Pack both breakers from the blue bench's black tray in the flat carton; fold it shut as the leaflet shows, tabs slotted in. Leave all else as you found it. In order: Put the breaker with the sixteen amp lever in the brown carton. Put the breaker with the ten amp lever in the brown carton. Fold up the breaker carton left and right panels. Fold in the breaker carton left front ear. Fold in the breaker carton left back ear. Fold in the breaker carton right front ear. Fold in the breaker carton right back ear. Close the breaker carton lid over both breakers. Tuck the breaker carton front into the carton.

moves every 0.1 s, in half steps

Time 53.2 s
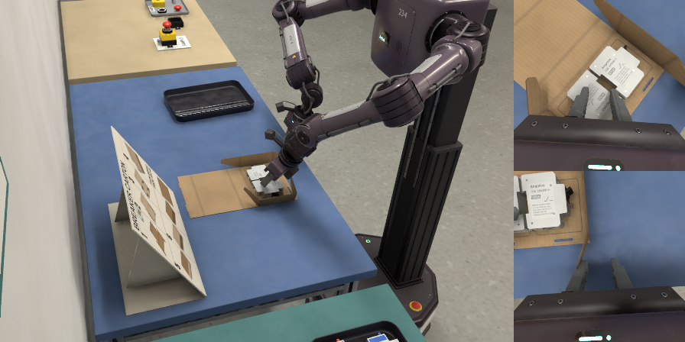C537 R533756614467594489469500595037e533666691 L516754575460586531560500580034e584646510

R480494469
R471490482
R466490497
R464492505
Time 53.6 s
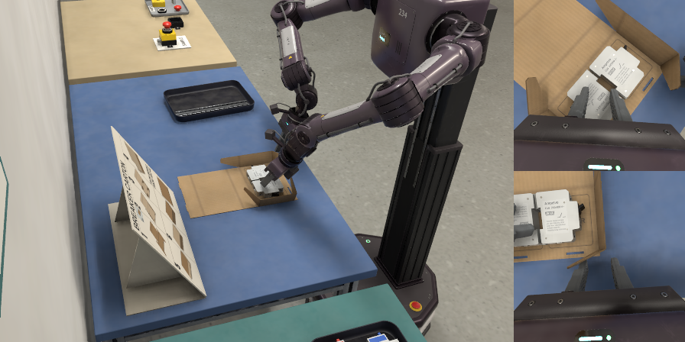C537 R528754610467594489469500595037e532665687 L516754575460586531560500580034e584646510

R468496500
R471500488
R474500478
R478500474500500500488
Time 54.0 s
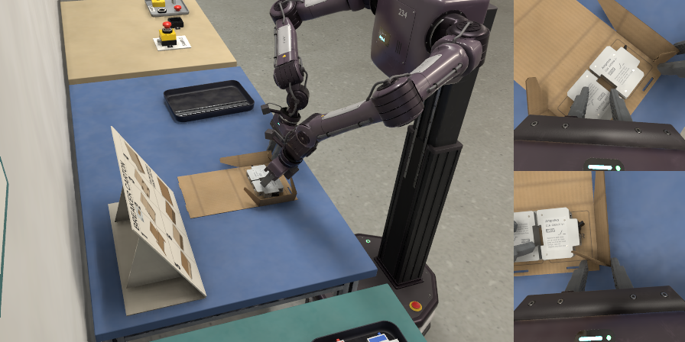C537 R521754608467594489469500595038e531664686 L516754575460586531560500580034e584646510

R481500481
R481500493500500500462
R486500505
R493500511
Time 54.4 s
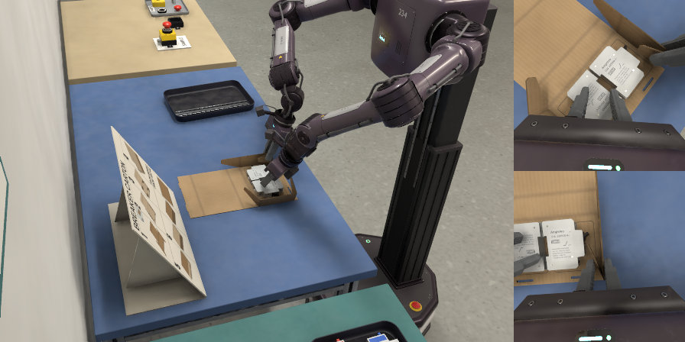C537 R517754605467594490469500595008e530664684 L516754575460586531560500580034e584646510

hold
hold
hold
R498500504500502502520
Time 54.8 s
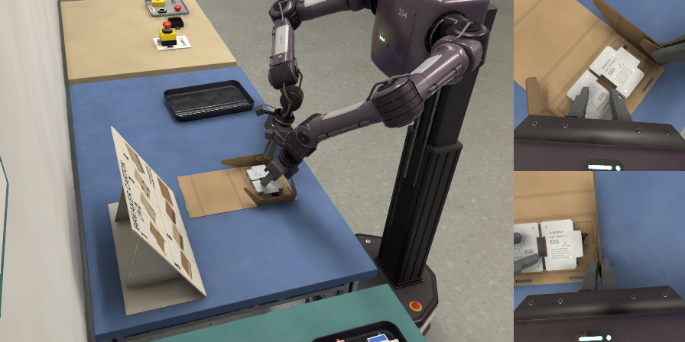C537 R517754606467594489469500595006e531664685 L516754575460586531560500580034e584646510

hold
hold
hold
hold
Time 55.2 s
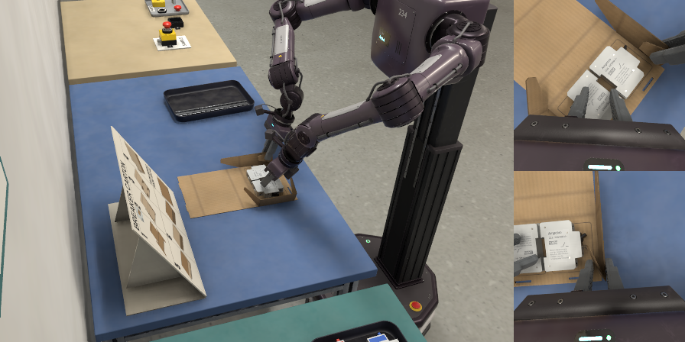C537 R517754606467594489469500595025e531664685 L516754575460586531560500580034e584646510

hold
hold
hold
R502492502
R502476502
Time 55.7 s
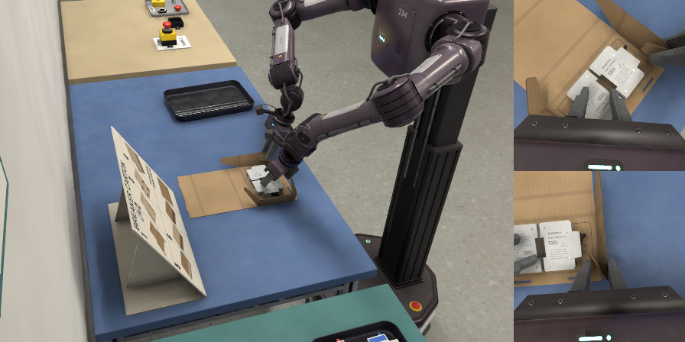C537 R517753606466594489470500595026e531664685 L516754575460586531560500580034e584646510

R494464500498500498497
R484462501496500498500
R462472507488500497485
R437492513477500492500
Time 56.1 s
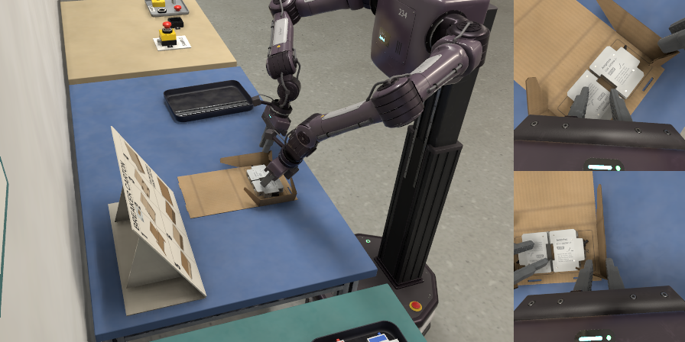C537 R513746607468594485470505595013e530660690 L516754575460586531560500580034e584646510

R411504515471500490486
R401510511467500490500
R402522503469500492500
R409536493473500494500
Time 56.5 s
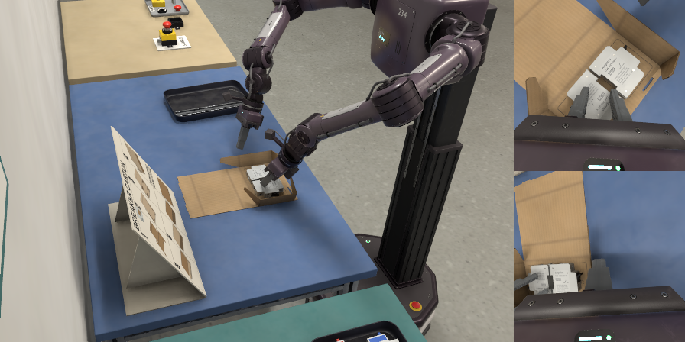C537 R493748608475590465471528592000e534659699 L516754575460586530560500580034e584646509

R432534475482500495500
R467522456490498499500e487514455
R494506446494500500500e487508457
R512498447
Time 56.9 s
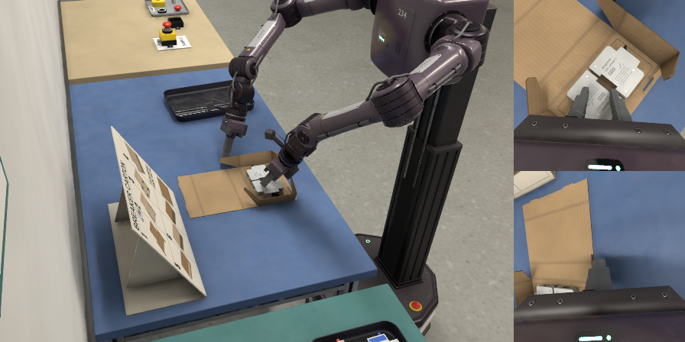C537 R484753600478587456472537588000e532662691 L516754575460586530560500580034e584646509

R527494452500500500500
R537494459
R542494475
R542494493
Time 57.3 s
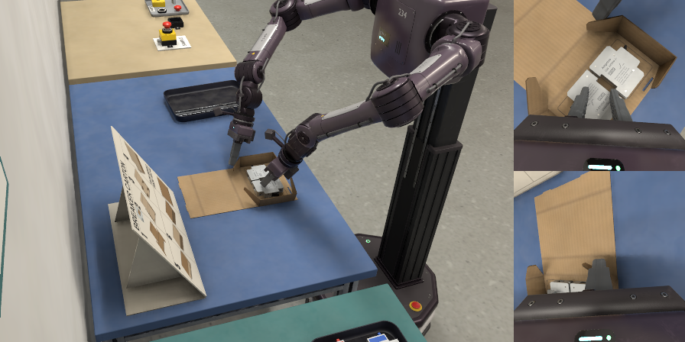C537 R491752591477587456472537588000e531664688 L516754575460586531560500580034e584646509

R535496507
R525498518
R511498515
R490494503
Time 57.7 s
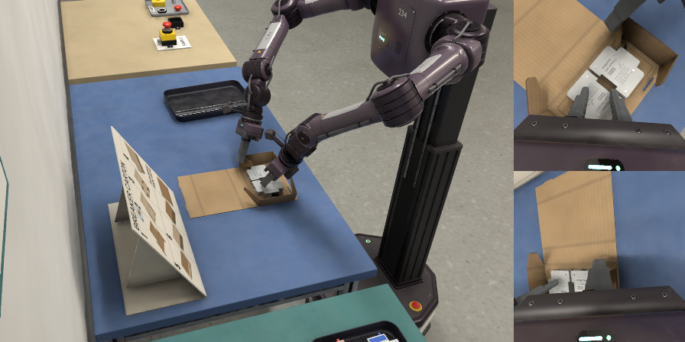C537 R496751594477587456472537588000e532663692 L516754575460586531560500580034e584646509

R475486490
R469476486
R461470493502500502500
R450468502508500503500
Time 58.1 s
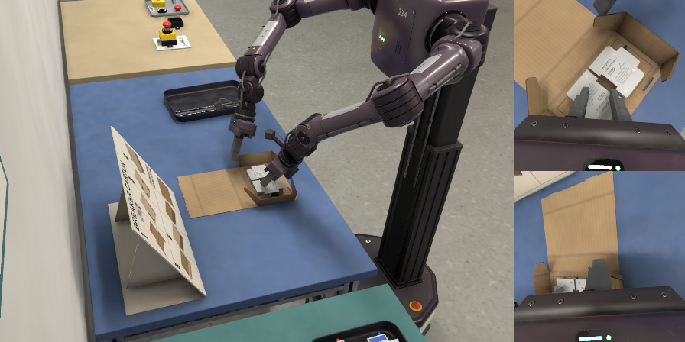C537 R490747592477587457471536589000e531662688 L516754575460586531560500580034e584646510

R436482509519500507500
R427506513527500510500
R423524516531502514500
R423528516531502514500
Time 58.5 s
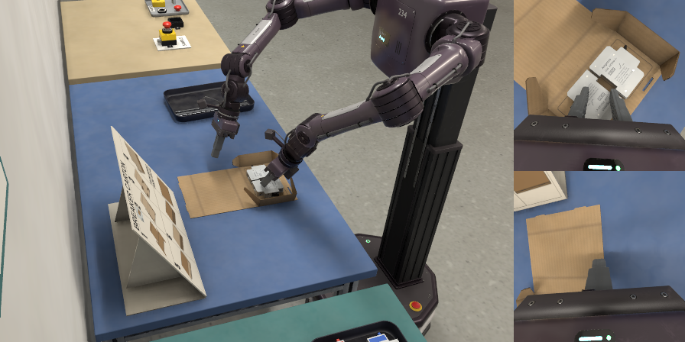C537 R474747594470592473470518594000e527658676 L516754575460586531560500580034e584646509

R435524515529500512500
R451516512521500509500
R470508506513500507500
R488502505
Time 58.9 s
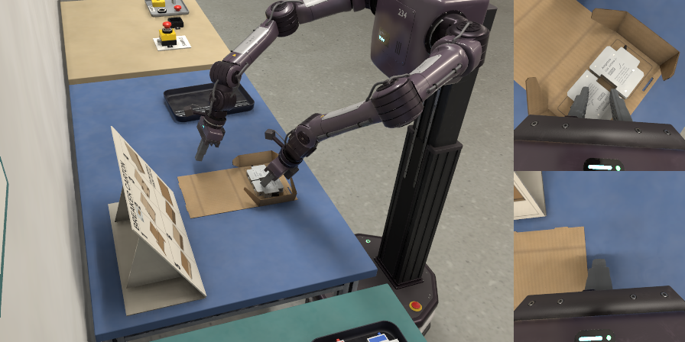C537 R463751596464593488469501595000e527658662 L516754575460586531560500580034e584646509

hold
R500500504500502500500
hold
R502500500
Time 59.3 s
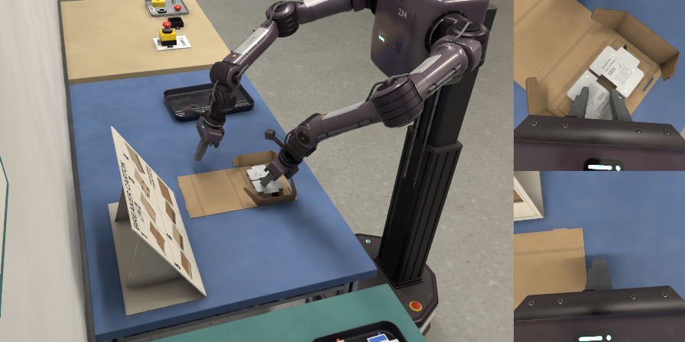C537 R462751596464592488470500595000e527658661 L516754575460586531560500580034e584646509

R500504498 L502512502
R495514492502500498500 L504502502
R491524489502500496500 L502490502
R489526485502500496500 L500480502500498498500
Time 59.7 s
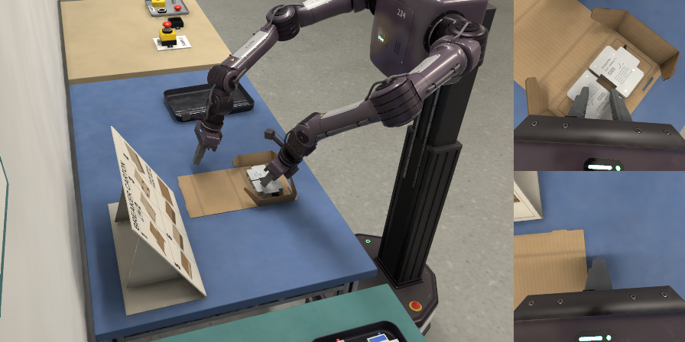C537 R461755595465593489470500595000e528659655 L516754575461587530560500580034e584646509

R493522486 L490470499500490500500
R501514492 L480468497500478502500
R504508498500500500500 L470476498500470502504
R504506500 L464490499500466504500
